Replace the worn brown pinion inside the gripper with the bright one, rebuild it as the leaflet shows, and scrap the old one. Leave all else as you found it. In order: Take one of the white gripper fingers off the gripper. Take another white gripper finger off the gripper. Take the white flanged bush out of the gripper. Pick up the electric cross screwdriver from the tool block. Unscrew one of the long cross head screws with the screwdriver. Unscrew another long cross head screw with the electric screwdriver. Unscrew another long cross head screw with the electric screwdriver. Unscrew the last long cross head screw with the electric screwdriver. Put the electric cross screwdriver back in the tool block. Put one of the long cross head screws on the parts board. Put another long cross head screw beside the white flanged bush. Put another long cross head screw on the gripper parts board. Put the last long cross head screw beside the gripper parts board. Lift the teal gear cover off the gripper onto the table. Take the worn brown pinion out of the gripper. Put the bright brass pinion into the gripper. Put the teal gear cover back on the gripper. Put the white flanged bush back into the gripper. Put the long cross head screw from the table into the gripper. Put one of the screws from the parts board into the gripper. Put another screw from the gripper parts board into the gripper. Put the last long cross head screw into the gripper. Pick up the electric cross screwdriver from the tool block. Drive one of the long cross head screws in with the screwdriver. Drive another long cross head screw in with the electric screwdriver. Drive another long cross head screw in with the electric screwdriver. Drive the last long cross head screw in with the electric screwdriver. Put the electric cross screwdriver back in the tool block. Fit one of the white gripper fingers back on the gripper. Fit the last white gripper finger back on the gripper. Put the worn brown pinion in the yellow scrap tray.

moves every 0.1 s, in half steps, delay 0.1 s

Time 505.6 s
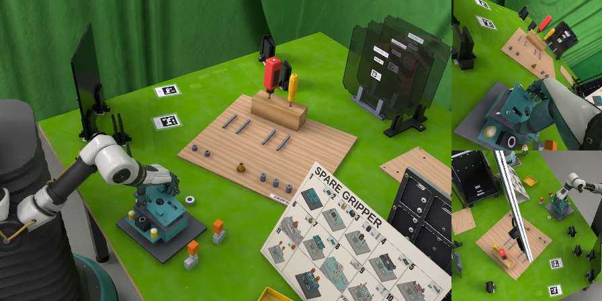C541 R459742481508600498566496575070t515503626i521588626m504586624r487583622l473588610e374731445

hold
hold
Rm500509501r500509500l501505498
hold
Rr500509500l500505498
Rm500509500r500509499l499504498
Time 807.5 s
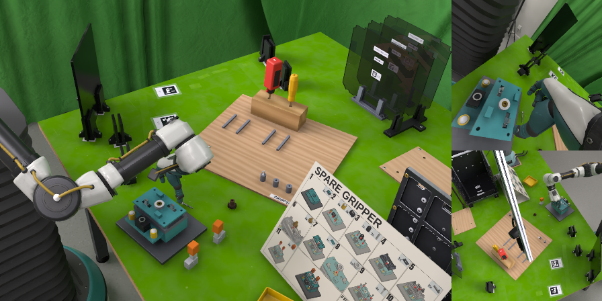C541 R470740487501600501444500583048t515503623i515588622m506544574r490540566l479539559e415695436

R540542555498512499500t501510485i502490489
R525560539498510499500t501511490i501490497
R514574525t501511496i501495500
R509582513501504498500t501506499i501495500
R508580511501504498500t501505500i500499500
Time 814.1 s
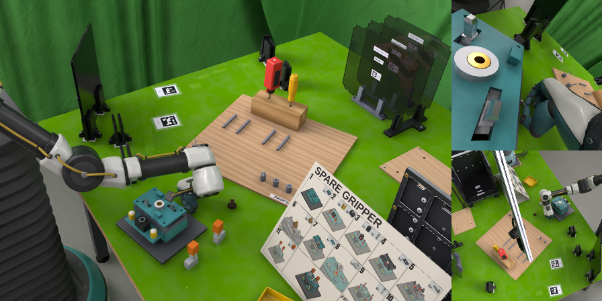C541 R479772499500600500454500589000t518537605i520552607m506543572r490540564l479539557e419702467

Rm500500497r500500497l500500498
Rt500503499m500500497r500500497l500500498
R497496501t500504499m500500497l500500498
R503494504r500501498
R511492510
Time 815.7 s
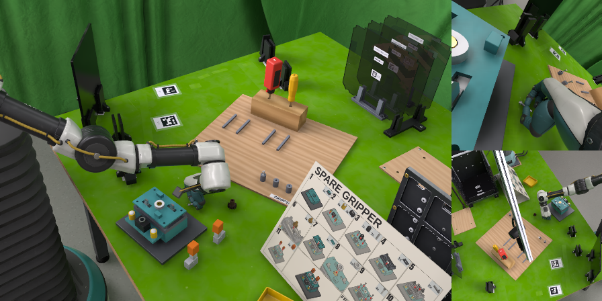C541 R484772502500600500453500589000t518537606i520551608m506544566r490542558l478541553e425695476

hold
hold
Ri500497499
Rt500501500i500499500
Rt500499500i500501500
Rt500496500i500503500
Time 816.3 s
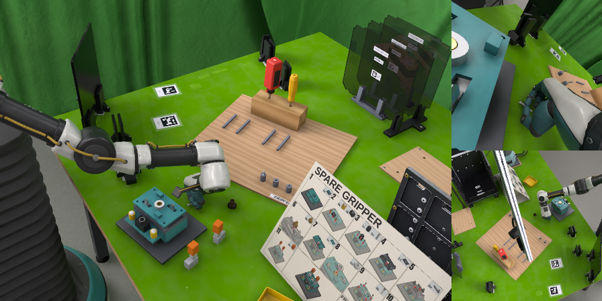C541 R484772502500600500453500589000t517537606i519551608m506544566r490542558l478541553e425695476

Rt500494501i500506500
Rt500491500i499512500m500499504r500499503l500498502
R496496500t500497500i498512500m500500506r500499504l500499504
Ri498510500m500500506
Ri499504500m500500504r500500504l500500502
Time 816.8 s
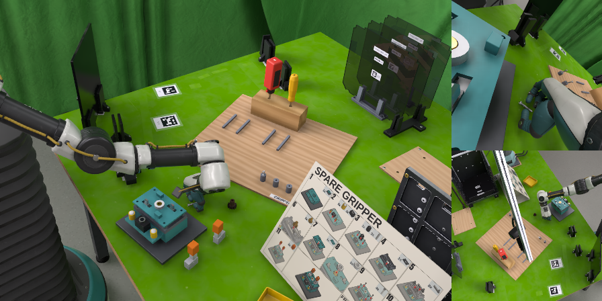C541 R484772502500600500453500589009t517529606i519562608m506544569r490541561l478540554e425695476

Ri499501500m500500503r500500504l501499504
Rt500502499i500496499m500499500r500500502l501499502
R497494501t501503499i501495499m500500497r500500498l501500499
hold
Rt500501499m500500497r500500497l500500497
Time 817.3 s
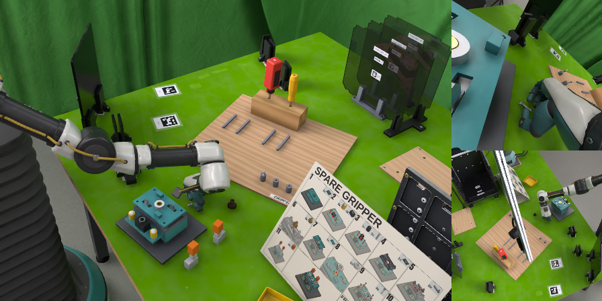C541 R484772502500600500454500589006t518532606i518563607m506543572r490541564l479539558e425695476

Rt499497501i499501501m500500502r500500502l500500502
Rm500500504r500500502l500500502
R492496498m500500502l500500502
R489494495m500500502r500500502l500500502
R488494492
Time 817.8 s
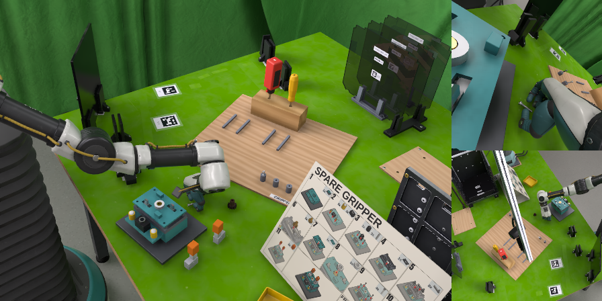C541 R484772502500600500454500589008t517531606i518563608m506543573r490540564l479539558e425695475

R488496492
hold
R494496499
hold
hold
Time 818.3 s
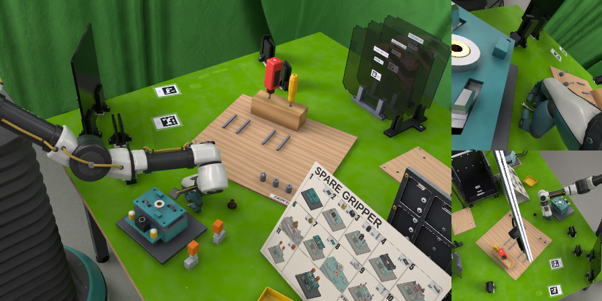C541 R482772501500600500453500589008t517531606i518563608m506543574r490540566l479539560e422698472

hold
hold
hold
R498496499
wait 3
Rt500505500i500495500
hold
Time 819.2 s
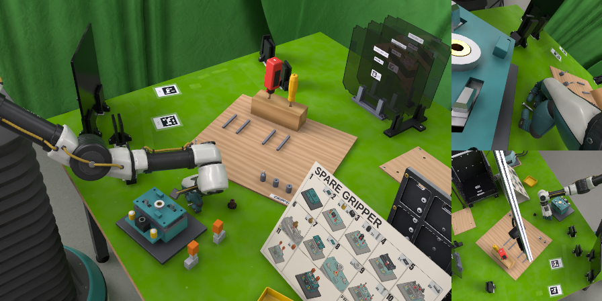C541 R482772501500600500454500589008t517531606i518563608m506543574r490540566l479539560e422698472

hold
Ri500495500
Rt500501500
Rt500497500i500495500
Rt500496500i500495500
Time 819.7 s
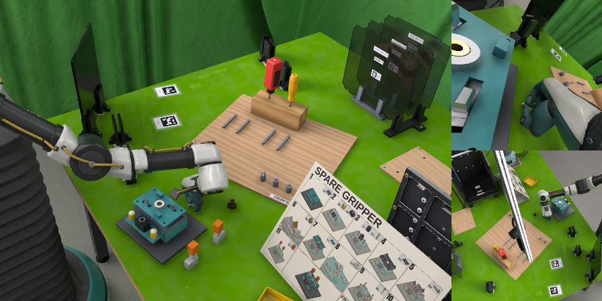C541 R483772501500600500453500589000t517536606i519555608m507543574r490540566l479539560e422698472

Rt500501499i500499499
Rt501505498i501498498m500500497r500500497l500500498
Rt501506498i501498498l501500497
Rm500500497r500500497
R496496500m500500497r500500497l501500497
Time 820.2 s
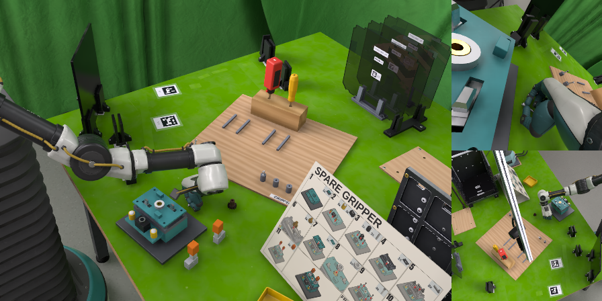C541 R483772501500600500454500589000t518537605i520552607m507543571r490540563l479539557e422698472

R496498500i500497499m500500497
Rt500503499m500500497r500500497l500500498
R496500500m500500497r500500497l500500498
R496498500m500500497l500500498
Rm500500497r499501497l500501498
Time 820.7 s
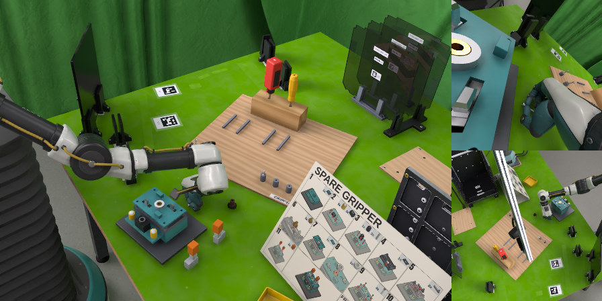C541 R482772501500600500454500589000t518538605i519552607m507543567r491540559l479539554e423698473

Rl500501498
Rm500501498
hold
Rr500502499l500501499
R497496501
hold
R496498500
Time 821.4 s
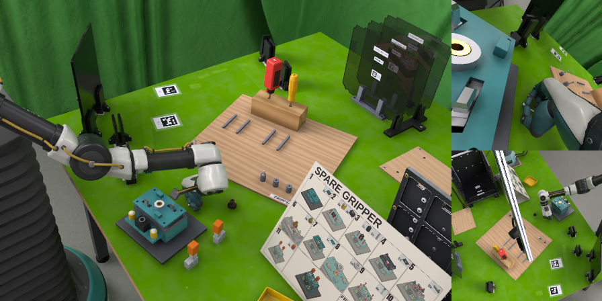C541 R482772501500600500454500589000t518538605i519552607m507544563r490542556l478541551e423698473

R496498500
hold
hold
R497496501
R497492501
R498488499
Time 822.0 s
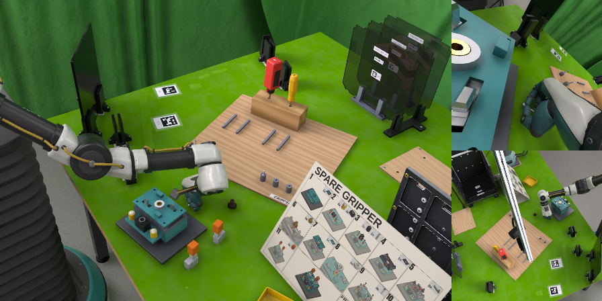C541 R483772501500600500454500589000t518538605i519552607m507544563r490543556l478541551e423698473

R496484498i501496498m500501499
R495480497
R495478497
R496476498
R496476500
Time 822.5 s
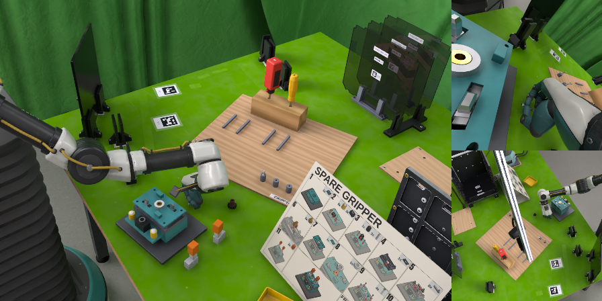C541 R483769501501600500453500589000t518538605i520552607m507545562r490543556l478541551e421699470

R496478500
R496480500
R496484500
R496492500
hold
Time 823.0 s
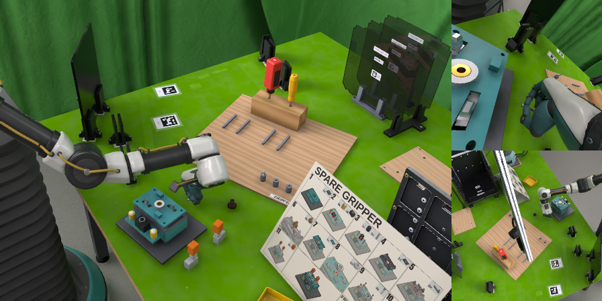C541 R482765501501600500454500589000t518538605i520551607m507545562r490543556l478541551e420700467

hold
hold
R498488504
R498474504e503478504
R498458504e503460504
R497446501e501448503
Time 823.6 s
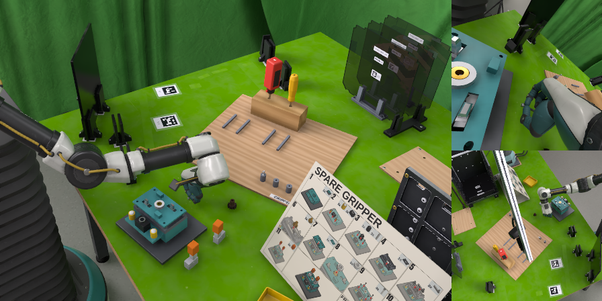C541 R482763501500600500453500589000t518538605i520551607m507545562r490543556l478541551e420700467

R494454499e500448504
R494466499e503450508
Re505468509
hold
hold
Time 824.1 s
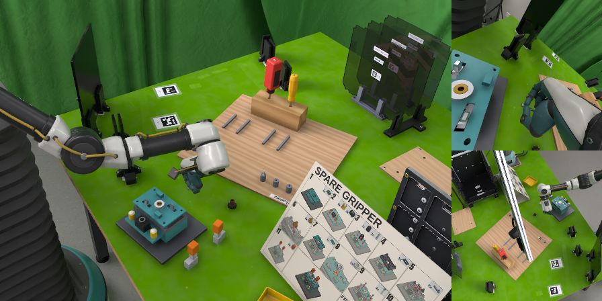C541 R482753501501600500453500589000t518538605i520551607m507545562r490543556l478541551e421688468

hold
hold
hold
R497484496498508499500
R494472495500516500500
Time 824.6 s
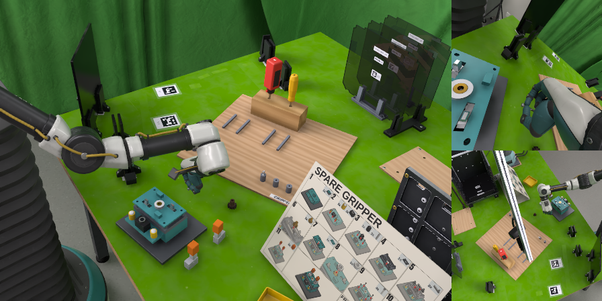C541 R482754501500600500453500589000t518538605i520551607m507545562r490543556l478541551e420689468

R494458490501522498500
R493450488501528498500
R493444488500530500500
R493444488500532500500t500503499i500496497
R495446491502532501500
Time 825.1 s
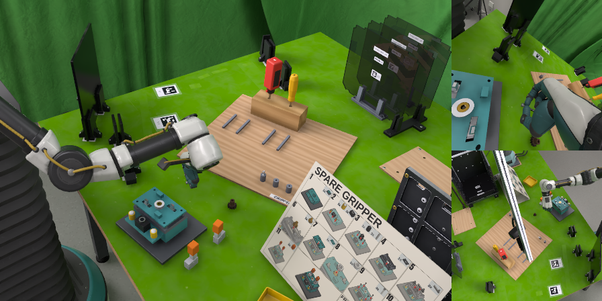C541 R482744498501600499472501596000t518538605i520551607m507545562r490543556l478541551e415692454

R495448493502532501500
R495448493500530500500
R494450490500530500500
R495448488500532500500
R493446488502532501500
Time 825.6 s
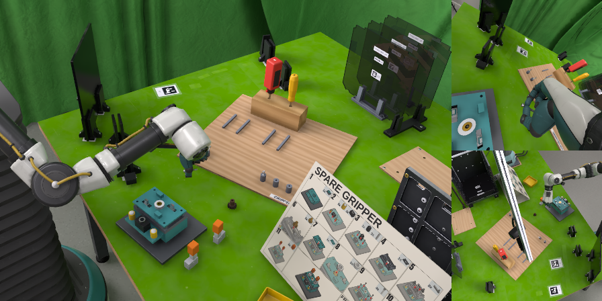C541 R481732496501600499500501600000t518538605i519551607m507545562r490543556l478541551e412689439

R493446488500532500500
R495450488500530500500
R495458491500524500500
R495468496502516501500
R496480500502510501500
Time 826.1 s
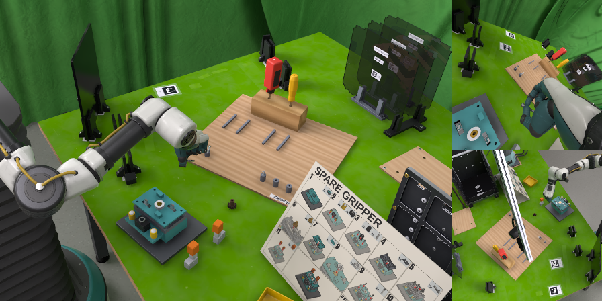C541 R480720493501600499526501597000t518538605i519551607m507545562r490543556l478541551e410679425

R499490502500504500500
R499496502
hold
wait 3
R499498502
hold
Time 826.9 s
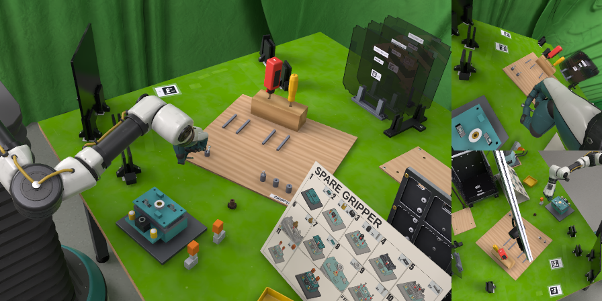C541 R479718492500600500530500595000t518538605i519551607m507545562r490543556l478541551e410677422

hold
R498496504
hold
hold
R506508501505514503500
